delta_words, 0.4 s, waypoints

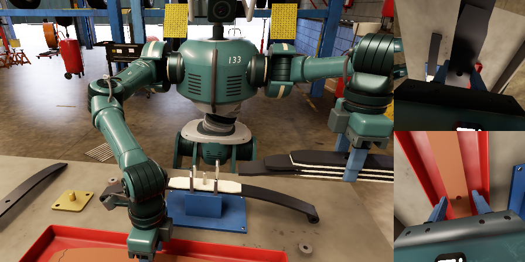R -94 486 358, 0 100 0, 13 0 99, 59. L 283 277 401, 0 100 0, -13 0 -99, 45. Base. Camera 540, 0 45 89, 100 0 0

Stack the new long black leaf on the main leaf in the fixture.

R left 38 up 36 away 18 cw 9 L left 1 up 9 away 1 tipaway 0 close 12 B500500500
